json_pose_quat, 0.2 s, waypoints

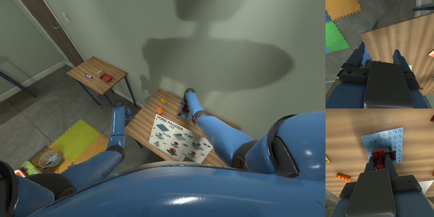R 608 -294 829, 0 -1 -100, -60 -80 1, 30. L 537 219 878, -1 0 -100, 41 -91 0, 84. Base. Camera 98 -10 1705, 52 -7 -85, -14 -99 0
{"right": {"position": [0.608, -0.294, 0.829], "rotation": [0.004, 0.950, -0.314, 0.000], "gripper": 0.030}, "left": {"position": [0.537, 0.219, 0.878], "rotation": [0.000, 0.978, 0.207, -0.003], "gripper": 0.084}, "base": [0.000, 0.000, 0.000]}

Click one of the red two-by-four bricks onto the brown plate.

{"right": {"position": [0.607, -0.294, 0.829], "gripper": 0.044}}
